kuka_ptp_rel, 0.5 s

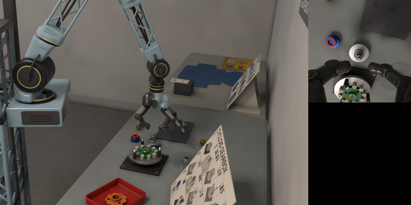R joints 8 26 8 130 -9 25 20, 546 -10 86, -1 0 -100, 98 -22 0, 35, tips 0 -30 158, 30 125 157, 0 28 160, -30 125 157. Torso joints 542. Camera 334 -1448 792, 13 92 -37, 99 -12 5

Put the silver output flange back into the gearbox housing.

PTP_REL {A1 -0.61, A2 2.23, A3 -0.74, A4 0.10, A5 -0.42, A6 -2.36, A7 0.46}
GRIP(25.5)
SET_thumb({thumb_x 0.0, thumb_y 5.7, thumb_z -0.2})
SET_middle({middle_x 0.0, middle_y -5.8, middle_z 0.1})
